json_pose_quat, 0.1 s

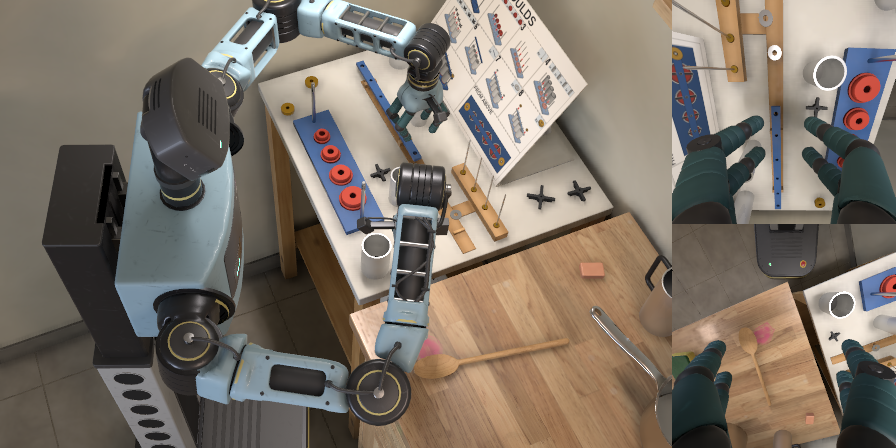R 411 -17 251, 0 0 -100, 0 100 0, 112, tips 19 -66 131, 19 66 131, -19 66 131, -19 -66 131. L 455 357 143, -1 -1 -100, -92 -38 1, 39, tips 18 28 131, 19 -28 132, -19 -28 131, -19 28 131. Base. Camera 271 -752 1550, 1 53 -85, 100 -1 0
{"right": {"position": [0.411, -0.017, 0.251], "rotation": [0.000, -0.001, 1.000, -0.002], "gripper": 0.112, "thumb": [0.019, -0.066, 0.131], "index": [0.019, 0.066, 0.131], "middle": [-0.019, 0.066, 0.131], "ring": [-0.019, -0.066, 0.131]}, "left": {"position": [0.455, 0.357, 0.143], "rotation": [0.007, 0.831, -0.556, -0.001], "gripper": 0.039, "thumb": [0.018, 0.028, 0.131], "index": [0.019, -0.028, 0.132], "middle": [-0.019, -0.028, 0.131], "ring": [-0.019, 0.028, 0.131]}, "base": [0.000, 0.000, 0.000]}

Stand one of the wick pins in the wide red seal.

{"right": {"rotation": [0.000, 0.000, 1.000, -0.001]}, "left": {"position": [0.528, 0.345, 0.156], "rotation": [0.000, 0.834, -0.552, 0.002]}, "base": [0.000, 0.000, -0.001]}
